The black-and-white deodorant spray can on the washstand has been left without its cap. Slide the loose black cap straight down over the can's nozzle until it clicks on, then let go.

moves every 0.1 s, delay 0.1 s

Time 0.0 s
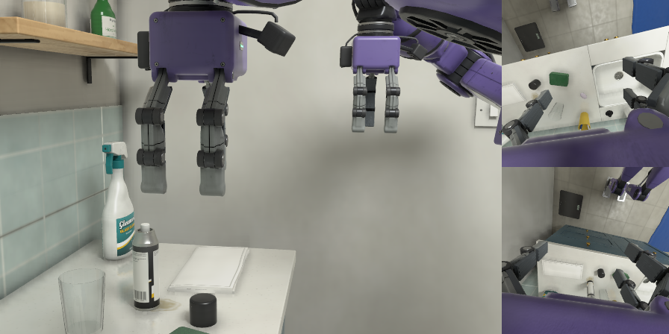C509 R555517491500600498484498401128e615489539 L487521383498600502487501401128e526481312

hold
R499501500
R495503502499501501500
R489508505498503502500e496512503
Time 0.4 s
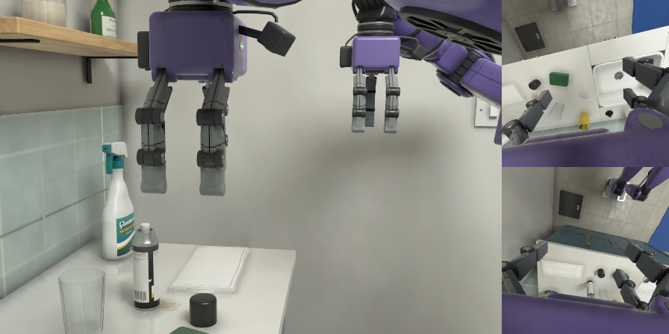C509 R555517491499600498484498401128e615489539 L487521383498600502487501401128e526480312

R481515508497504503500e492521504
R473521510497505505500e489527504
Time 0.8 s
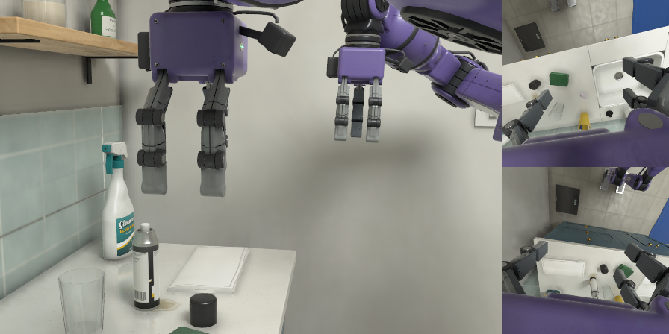C509 R545525495494600494477493403128e610500541 L487521383498600502487501401128e526480312

R454539503497506506500e474542499
R449544497498505506500e468543495 Le499504500
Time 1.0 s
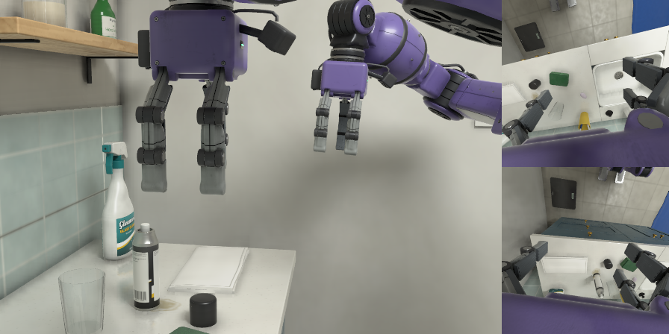C509 R536533496490599492472489404128e604509540 L487521383498600502487501401128e526480312

R445545490500504506500e463541491
R445547482501502506500
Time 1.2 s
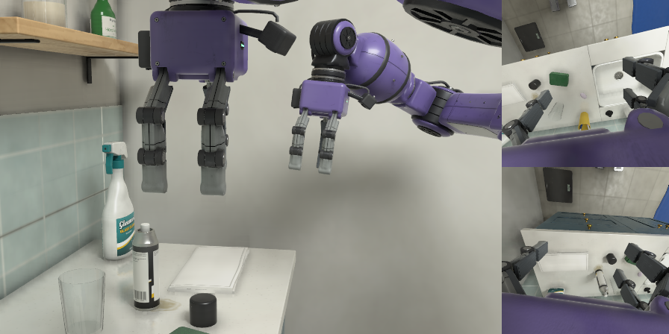C509 R525542495486599491469487406128e596517538 L487521383497600502487501401128e526481312

R446545473503499507500
R448541466504497507500
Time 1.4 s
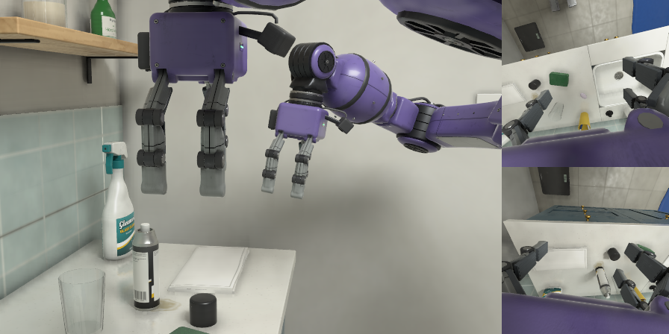C509 R516550492484598491469487406128e591522536 L487521383498600502487501401128e526481312

R451536461505496508500e458525475
R456530459506495508500
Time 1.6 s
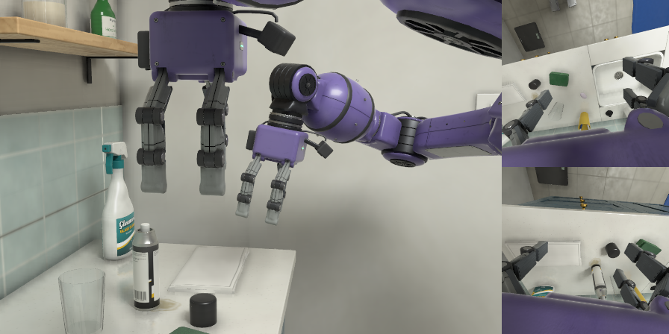C509 R505559485480598494471488405128e581529531 L487521383497600502487501401128e526481312

R463524459507495508500e465513474
R469519462506495507500
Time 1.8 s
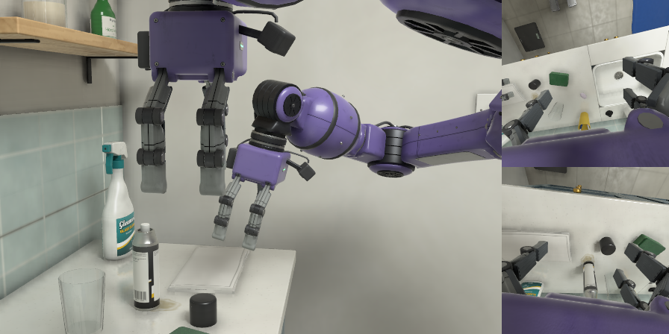C509 R493568474474597498476492403128e568534522 L487521383498600502487501401128e526481312

R476513468505495507500e477506481
R484509476504496505500
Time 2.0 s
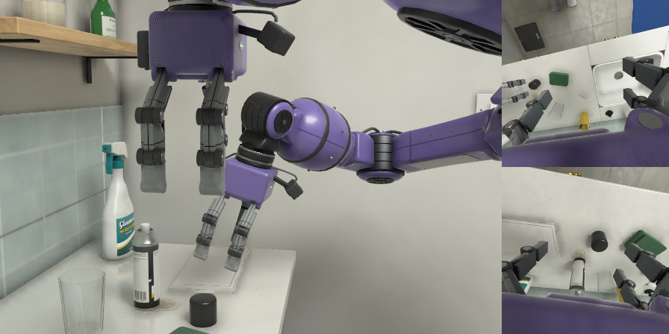C509 R488571468471596501479495402128e565535519 L487521383497600502487501401128e526480312

R491504486503497504500
R496501494
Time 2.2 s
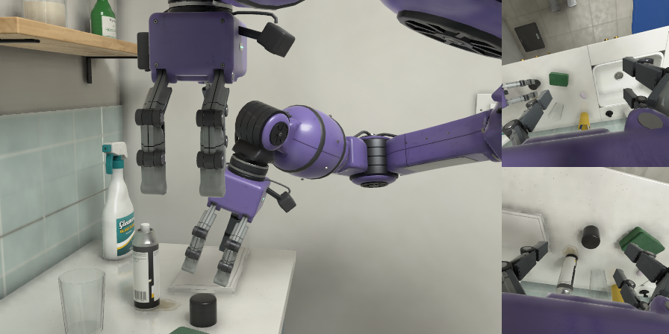C509 R484573462467594504482498402128e560536515 L487521383498600502487501401128e526481312

hold
hold
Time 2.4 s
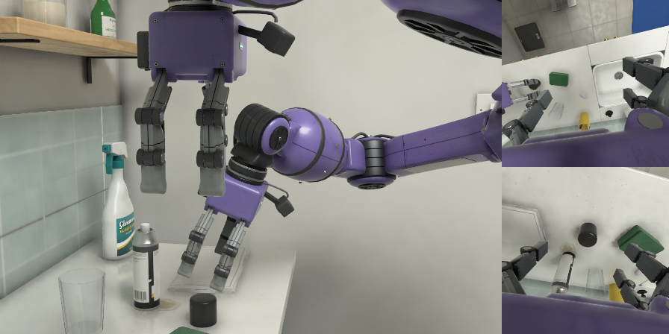C509 R483573461466594505483499401128e560536515 L487521383498600502487501401128e526481312

hold
R497506501499500500460
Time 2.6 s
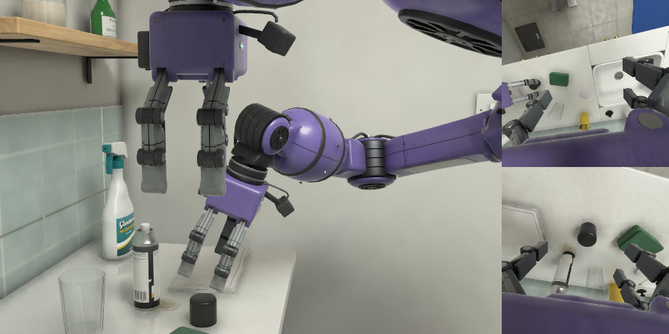C509 R483573461466594504483498401128e560537515 L487521383498600502487501401128e526481312

R495512501500500500460
R495520501500500500460
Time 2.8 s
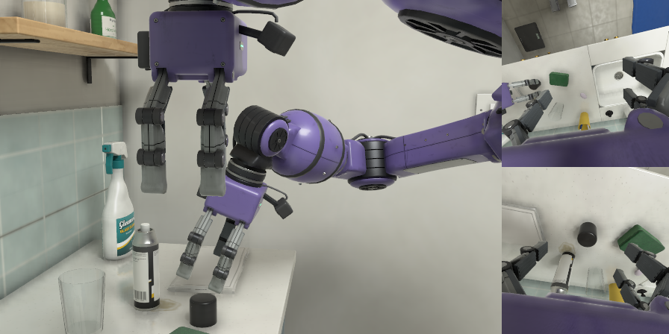C509 R482575461466594504483498401128e560537515 L487521383498600502487501401128e526481312

R496524501
R498524501500500500460
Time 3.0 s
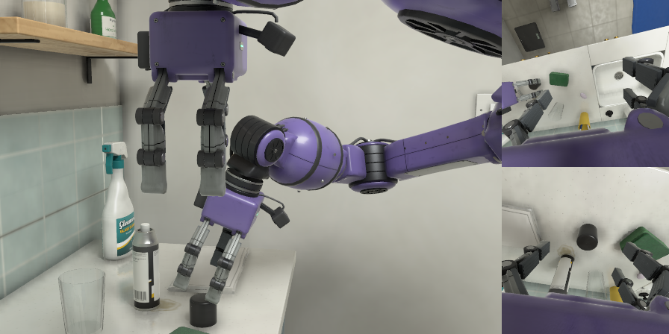C509 R481581461466594504483498401108e561540514 L487521383498600502487501401128e526481312

R500519500500500500467
R501514499
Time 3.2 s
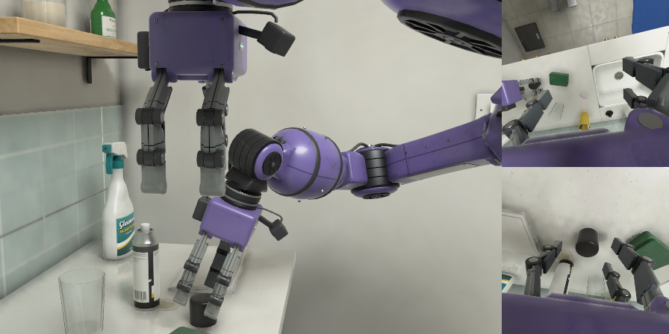C509 R481585461466594504483498401087e562542514 L487521383498600502487501401128e526481312

R501510499
hold
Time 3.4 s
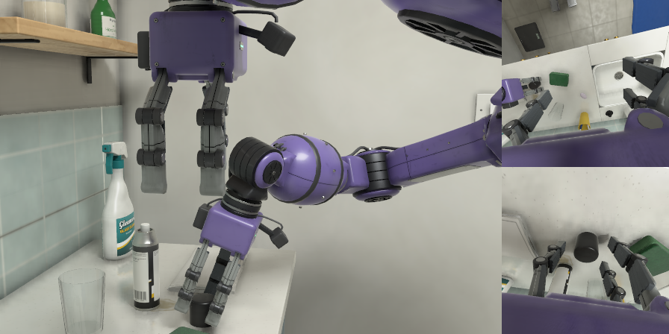C509 R481588461466594504483498401075e562543514 L487521383498600502487501401128e526481312

hold
hold
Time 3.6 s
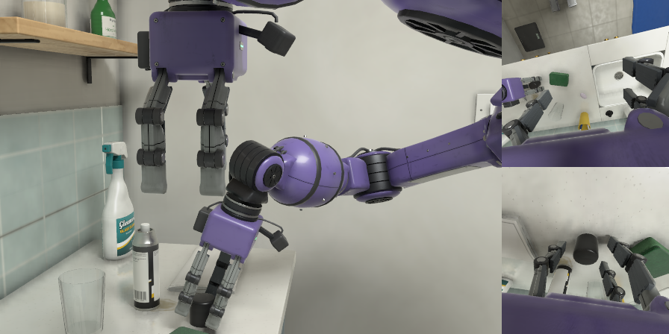C509 R481588461466594504483498401075e562543514 L487521383498600502487501401128e526481312

R500500500500500500460
R500500500500500500460
R500500500500500500460
hold
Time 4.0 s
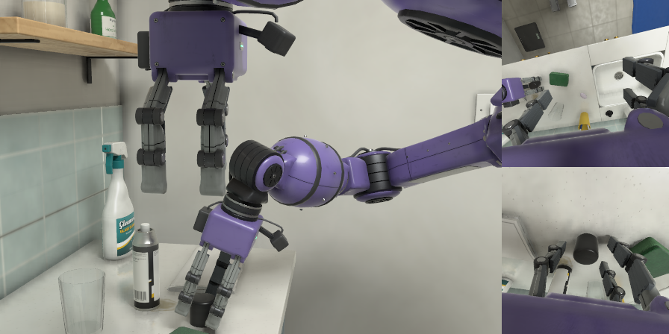C509 R481588461466594504483498401075e562543514 L487521383498600502487501401128e526481312

R500500500500500500460
R500500500500500500460
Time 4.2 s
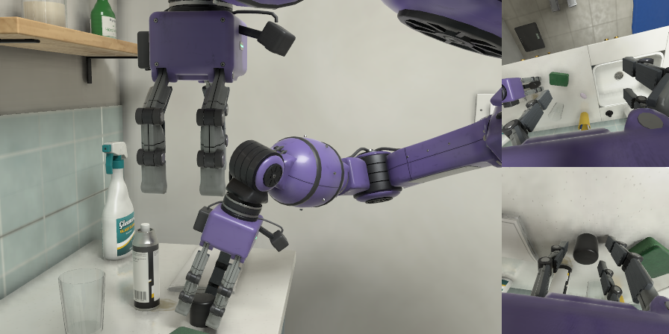C509 R481588461466594504483498401051e562543514 L487521383498600502487501401128e526481312

R500500500500500500460
R500501500500500500490
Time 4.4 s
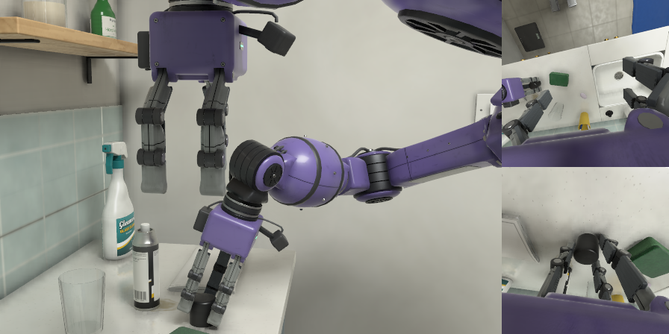C509 R481588461466594504483498401042e562543514 L487521383498600502487501401128e526481312

R500501500500500500490
R500501500500500500490
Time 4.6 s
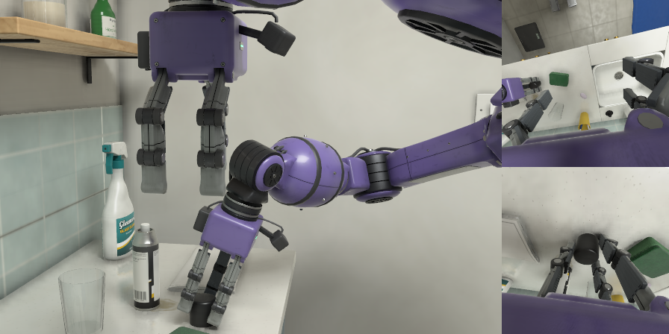C509 R481588461466594504483498401041e562543514 L487521383498600502487501401128e526481312

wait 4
R499493501e499493502
R499484501
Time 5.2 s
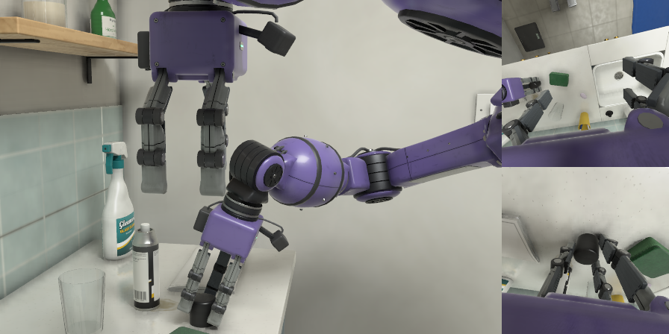C509 R481588461466594504483498401041e562543514 L487521383498600502487501401128e526481312

R498472501
R498465501
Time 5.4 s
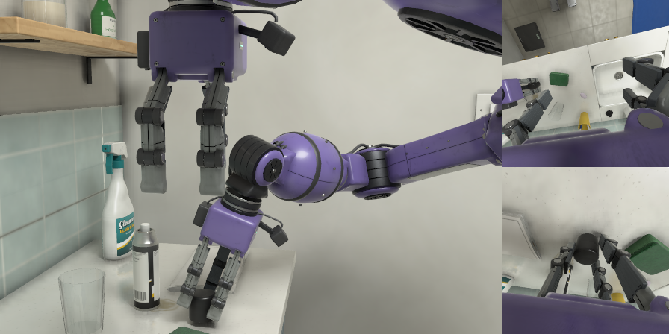C509 R481584461466594504483498401041e562541514 L487521383498600502487501401128e526481312

R496455502
R495451501
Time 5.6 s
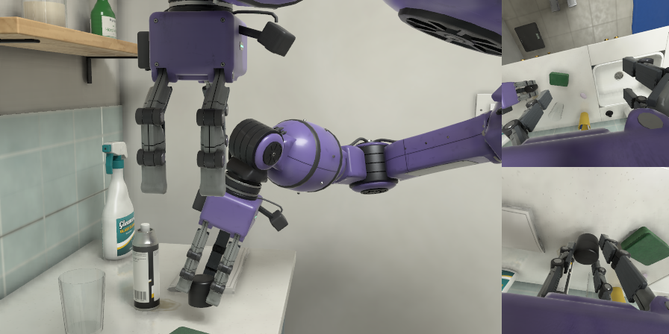C509 R481575462466594504483498401041e559536514 L487521383498600502487501401128e526481312

R493449503
R491450506
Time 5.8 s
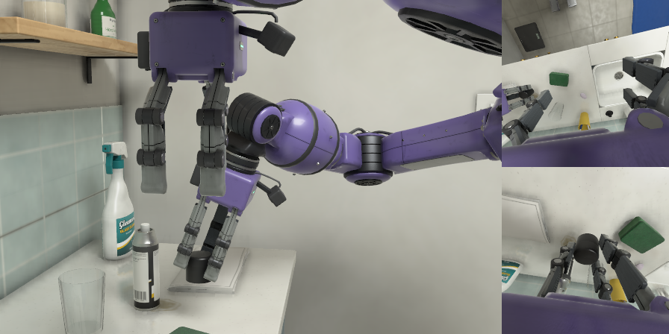C509 R480566462466594504483498401041e558533514 L487521383498600502487501401128e526481312

R487453509
R482459511e489467498
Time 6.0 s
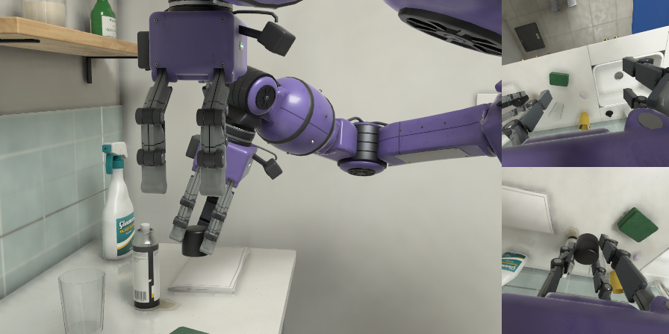C509 R478555463466594504483498401041e555528513 L487521383498600502487501401128e526481312

R474470516e491466498
R467481521
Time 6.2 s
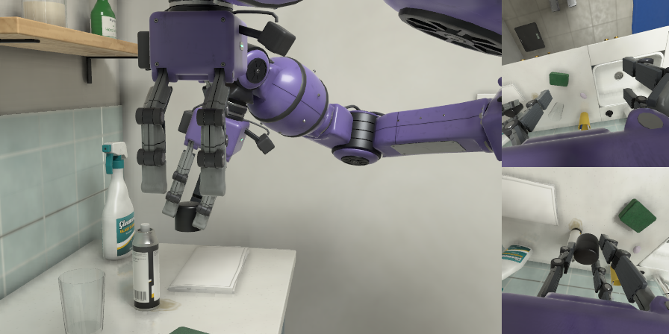C509 R474546465466594504483498401041e552521512 L487521383498600502487501401128e526481312

R466494521
R469505518
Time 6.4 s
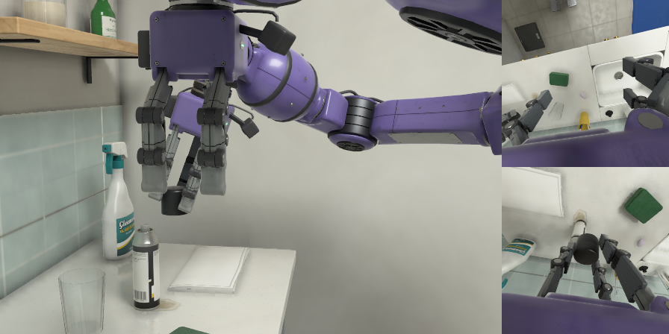C509 R465541471467594504483498401041e549515510 L487521383497600502487501401128e526481312

R475510514
R482512510
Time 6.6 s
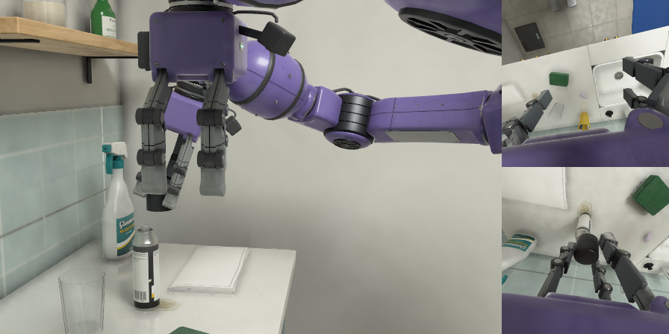C509 R459543474467594503483498401041e547515508 L487521383498600502487501401128e526481312

R489512506
R494510503
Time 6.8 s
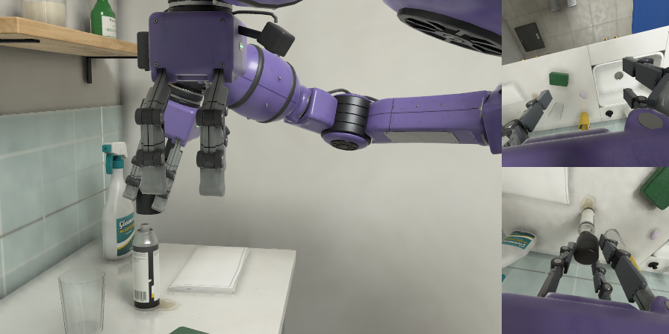C509 R456544476467594504483498401041e547515507 L487521383498600502487501401128e526481312

R498506501
hold
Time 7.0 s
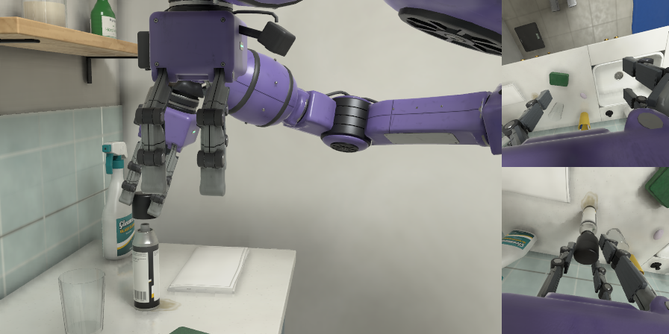C509 R454546477466594504483498401041e546516507 L487521383498600502487501401128e526481312

hold
hold
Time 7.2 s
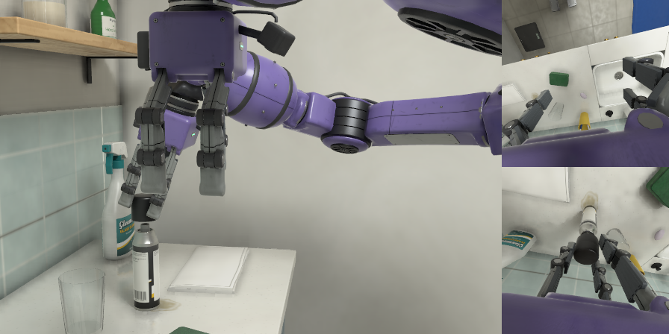C509 R454547477466594504483498401041e546516507 L487521383498600502487501401128e526481312

R499501501
R499504501
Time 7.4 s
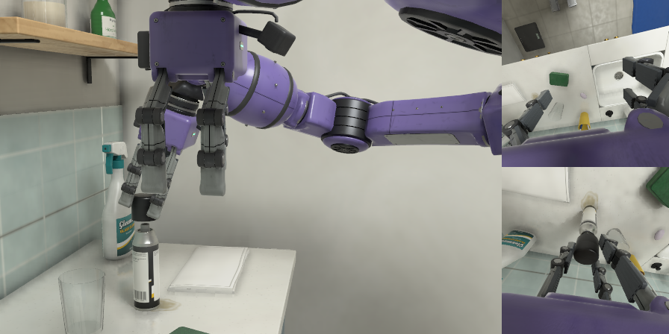C509 R455547477466594504483498401041e546516507 L487521383498600502487501401128e526481312

R500506500
R500506500
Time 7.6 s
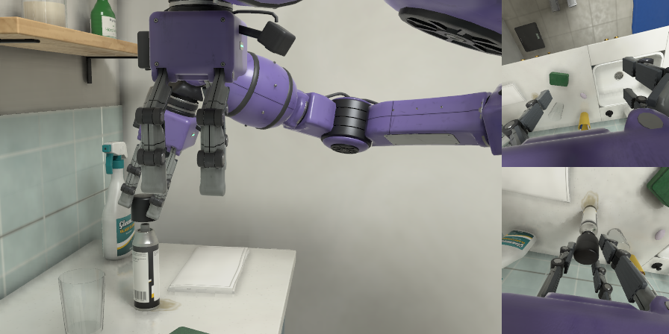C509 R454548477466594504483498401041e547517507 L487521383498600502487501401128e526481312

R500505500
R500506501
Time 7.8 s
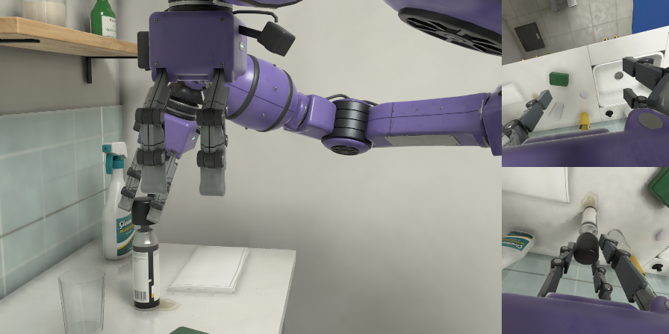C509 R454549477466594504483498401041e547518507 L487521383498600502487501401128e526481312

R500506501
R500506500
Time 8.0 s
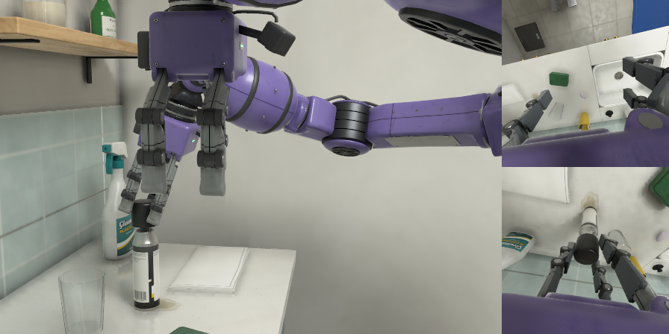C509 R454550477466594504483498401041e547518507 L487521383498600502487501401128e526481312

R500506500
R500506500
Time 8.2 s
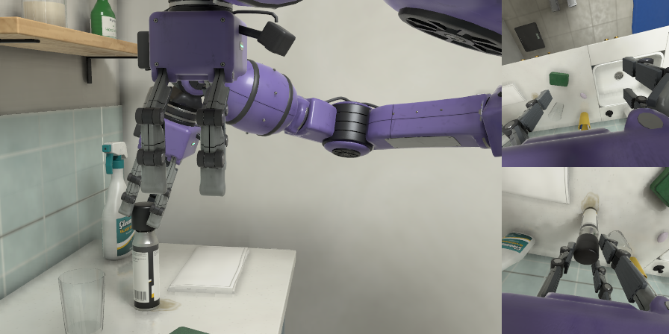C509 R454552477466594504483498401041e547519507 L487521383498600502487501401128e526481312

R500505500
R500505500
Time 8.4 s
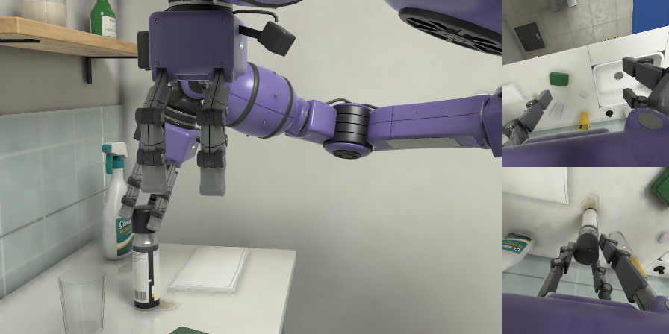C509 R454553477466594504483498401041e547520507 L487521383498600502487501401128e526481312

R500506499
R500506499
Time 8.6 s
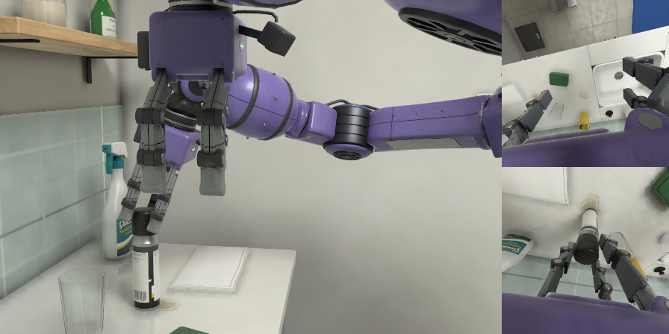C509 R454554477466594504483498401041e547520507 L487521383498600502487501401128e526481312

R500506500
R501506501
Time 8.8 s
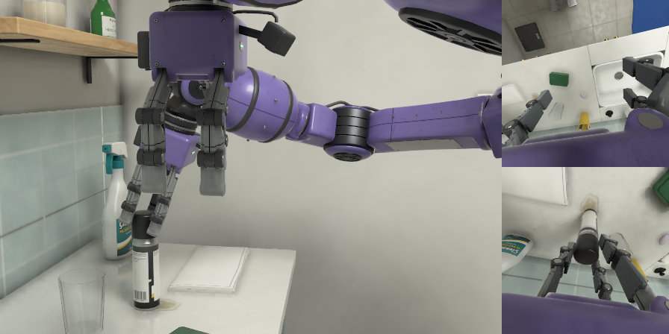C509 R454556477466594504483498401041e548521507 L487521383498600502487501401128e526481312

R501506500
R500505500
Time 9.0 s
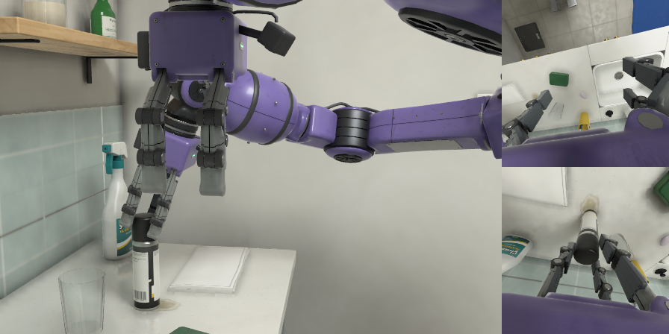C509 R454557477466594504483498401041e548521507 L487521383498600502487501401128e526481312

R500507500
R500509501
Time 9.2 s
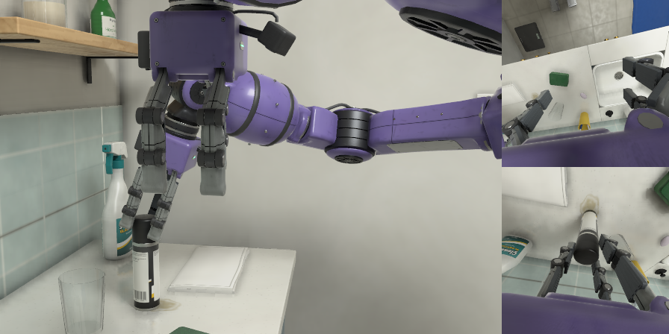C509 R454557477465594504483498401041e548522507 L487521383497600502487501401128e526481312

R500511501
R500513501
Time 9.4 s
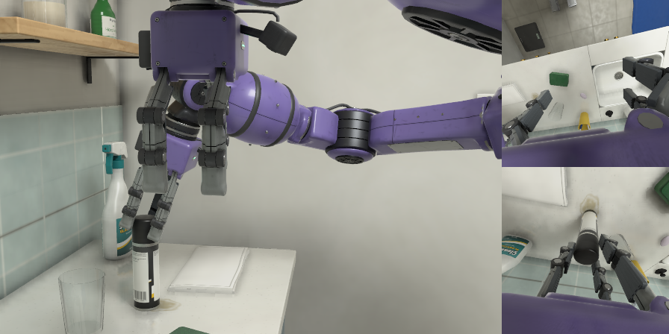C509 R455557477465594504483498401041e548522508 L487521383497600502487501401128e526481312

R499501501500500500500
R499501501
